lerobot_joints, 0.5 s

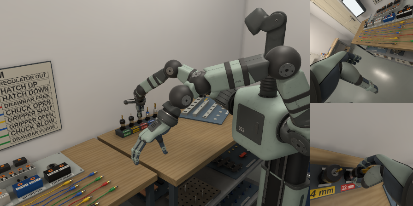R joints 129 41 -29 71 34 -24 40, 349 -715 943, -1 0 -100, -34 -94 0, 28, tips 12 18 104, 20 58 105, 5 59 105, -8 35 48. L joints 153 1 32 91 32 -25 0, 571 72 1155, 0 0 -100, -100 0 0, 81, tips 13 10 103, 18 -89 104, 3 -89 105, -11 -90 102. Torso joints 743. Base. Camera 804 720 1579, -34 -87 -35, -93 37 -3
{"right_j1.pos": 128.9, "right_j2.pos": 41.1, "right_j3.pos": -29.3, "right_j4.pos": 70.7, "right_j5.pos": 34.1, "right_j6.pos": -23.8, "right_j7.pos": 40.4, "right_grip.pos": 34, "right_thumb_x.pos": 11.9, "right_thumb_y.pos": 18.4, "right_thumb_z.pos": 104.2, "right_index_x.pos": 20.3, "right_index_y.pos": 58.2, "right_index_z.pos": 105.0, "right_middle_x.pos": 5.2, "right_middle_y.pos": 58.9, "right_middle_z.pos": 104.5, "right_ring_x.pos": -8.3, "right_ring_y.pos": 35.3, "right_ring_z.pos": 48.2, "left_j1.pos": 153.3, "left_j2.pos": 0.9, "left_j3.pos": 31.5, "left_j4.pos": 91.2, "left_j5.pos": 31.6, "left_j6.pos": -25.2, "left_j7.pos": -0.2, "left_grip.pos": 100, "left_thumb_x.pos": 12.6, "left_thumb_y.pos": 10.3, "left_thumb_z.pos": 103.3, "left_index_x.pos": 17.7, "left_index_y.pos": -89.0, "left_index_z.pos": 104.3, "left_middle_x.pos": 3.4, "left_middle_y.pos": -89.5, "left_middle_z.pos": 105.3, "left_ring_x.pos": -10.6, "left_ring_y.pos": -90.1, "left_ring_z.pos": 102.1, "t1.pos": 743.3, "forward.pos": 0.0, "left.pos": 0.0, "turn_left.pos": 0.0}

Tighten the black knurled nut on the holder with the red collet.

{"right_j1.pos": 110.9, "right_j2.pos": 40.1, "right_j3.pos": -24.8, "right_j4.pos": 47.4, "right_j5.pos": 44.7, "right_j6.pos": -50.7, "right_j7.pos": 53.6, "right_grip.pos": 13, "right_thumb_x.pos": 17.4, "right_thumb_y.pos": 48.2, "right_thumb_z.pos": 94.1, "right_index_x.pos": 18.4, "right_index_y.pos": 42.5, "right_index_z.pos": 100.9, "right_middle_x.pos": 4.4, "right_middle_y.pos": 44.9, "right_middle_z.pos": 99.5, "right_ring_x.pos": -8.3, "right_ring_y.pos": 36.0, "right_ring_z.pos": 47.1, "left_j1.pos": 153.3, "left_j2.pos": 0.9, "left_j3.pos": 31.5, "left_j4.pos": 91.2, "left_j5.pos": 31.6, "left_j6.pos": -25.2, "left_j7.pos": -0.2, "left_grip.pos": 100, "left_thumb_x.pos": 12.6, "left_thumb_y.pos": 10.3, "left_thumb_z.pos": 103.3, "left_index_x.pos": 17.8, "left_index_y.pos": -89.0, "left_index_z.pos": 104.3, "left_middle_x.pos": 3.4, "left_middle_y.pos": -89.5, "left_middle_z.pos": 105.3, "left_ring_x.pos": -10.6, "left_ring_y.pos": -90.1, "left_ring_z.pos": 102.1, "t1.pos": 743.3, "forward.pos": 0.0, "left.pos": 0.0, "turn_left.pos": 0.0}
